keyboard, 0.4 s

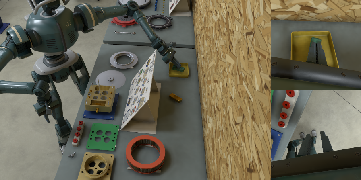R -444 1068 930, 0 100 0, -79 0 -61, 26. L 277 1149 1459, 71 64 -29, -38 0 -92, 2. Base. Camera 2019, -1 68 73, 100 1 0

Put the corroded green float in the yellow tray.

L> f9
